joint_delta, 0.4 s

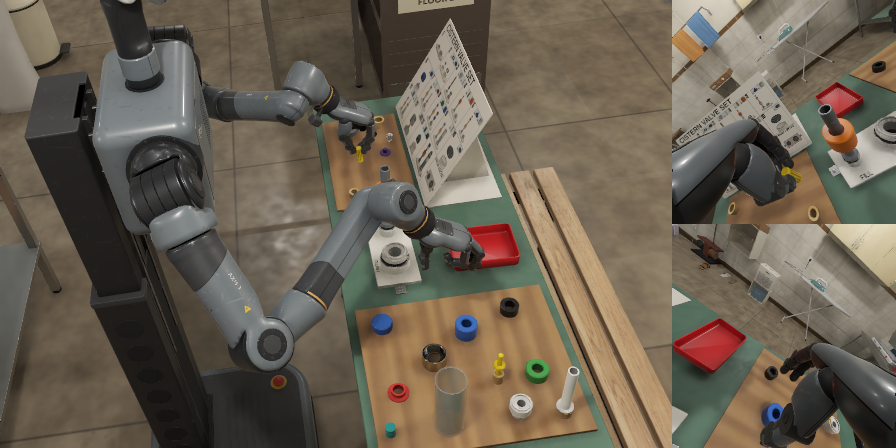R joints 18 38 -36 115 13 -81 55, 560 -170 164, 0 1 -100, 99 -10 0, 74, tips 17 1 124, 28 92 125, 6 92 125, -13 40 66. L joints -5 38 -28 140 4 -87 47, 440 195 191, 0 0 -100, -100 -7 0, 6, tips 17 -33 123, 24 -57 125, 6 -54 124, -14 -42 56. Torso joints 778. Base. Camera 283 -1166 1310, 4 71 -70, 99 -14 -8

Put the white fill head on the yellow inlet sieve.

R473536565417510548538501t500500500i500500500m500501500r500501499 L701403425462493307565494t501490498i499507498m500502499r500500500 T499 B500500500
